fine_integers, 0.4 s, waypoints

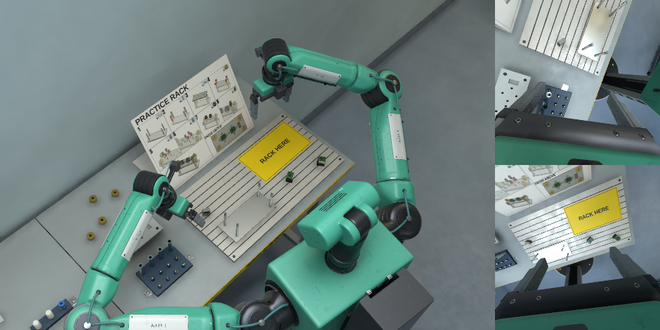R 554 -160 335, 0 0 -100, 0 -100 0, 110. L 451 215 199, -12 -37 -92, -91 -34 25, 110. Base. Camera -268 593 1616, 44 -36 -82, -59 -81 4
55446,-15955,33500,31403,2,-30,11000,45124,21543,19934,22974,-15252,1503,11000,0,0,0

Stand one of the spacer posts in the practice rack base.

55462,-15936,33501,31404,3,-50,11000,47498,26897,17973,23969,-20151,-80,11000,-18,-22,-4
